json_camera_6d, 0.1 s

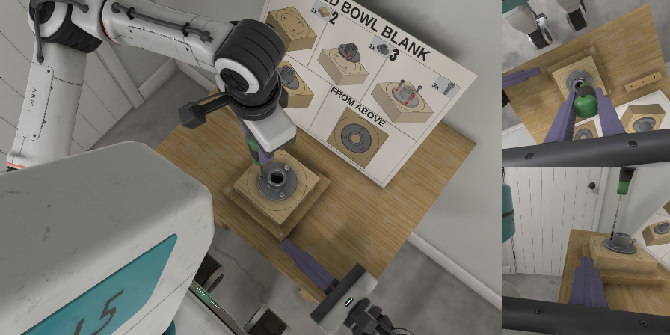R 74 157 779, -68 -60 43, 72 -67 20, 0. L 14 -33 668, 6 33 94, -55 -77 31, 31. Base. Camera 1641, -5 -34 -94
{"right": {"position": [0.074, 0.157, 0.779], "rotation": [-0.170, -0.446, -0.879, 0.717, -0.667, 0.200], "gripper": 0.000}, "left": {"position": [0.014, -0.033, 0.668], "rotation": [-0.831, 0.539, -0.138, -0.553, -0.774, 0.308], "gripper": 0.031}, "base": [0.000, 0.000, 0.000]}

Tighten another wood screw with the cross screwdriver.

{"right": {"position": [0.074, 0.157, 0.780], "rotation": [-0.170, -0.447, -0.878, 0.717, -0.667, 0.201], "gripper": 0.000}, "left": {"position": [0.013, -0.032, 0.674], "rotation": [-0.992, 0.129, 0.004, -0.120, -0.933, 0.340], "gripper": 0.000}, "base": [0.000, 0.000, 0.000]}
